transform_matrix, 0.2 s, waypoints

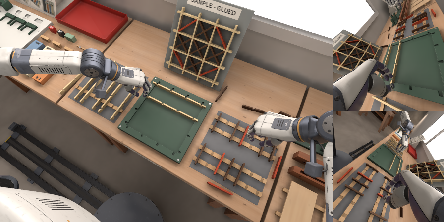R 554 -308 138, -1 0 -100, 0 100 0, 7, tips 15 31 124, 16 62 125, 6 44 74, -10 40 66, -21 39 59. L 547 138 69, 6 -6 -100, -59 80 -9, 14, tips 15 -32 125, 23 -61 125, 7 -61 126, -10 -40 66, -22 -39 59. Camera 262 -196 740, 36 27 -89, 52 -85 -5
right matrix: -1.000 -0.005 -0.005 0.554 -0.005 1.000 0.002 -0.308 0.005 0.002 -1.000 0.138; gripper: 0.007; thumb: 0.015 0.031 0.124; index: 0.016 0.062 0.125; middle: 0.006 0.044 0.074; ring: -0.010 0.040 0.066; little: -0.021 0.039 0.059
left matrix: -0.802 -0.594 0.064 0.547 -0.597 0.800 -0.062 0.138 -0.015 -0.088 -0.996 0.069; gripper: 0.014; thumb: 0.015 -0.032 0.125; index: 0.023 -0.061 0.125; middle: 0.007 -0.061 0.126; ring: -0.010 -0.040 0.066; little: -0.022 -0.039 0.059

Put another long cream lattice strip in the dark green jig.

right matrix: -1.000 -0.005 -0.006 0.554 -0.005 1.000 0.001 -0.308 0.006 0.001 -1.000 0.138; thumb: 0.015 0.032 0.125; index: 0.015 0.062 0.125; little: -0.021 0.039 0.060
left matrix: -0.921 -0.388 0.036 0.542 -0.390 0.918 -0.075 0.183 -0.005 -0.083 -0.997 0.068; thumb: 0.014 -0.032 0.125; index: 0.024 -0.061 0.126; middle: 0.006 -0.061 0.126; little: -0.021 -0.039 0.059
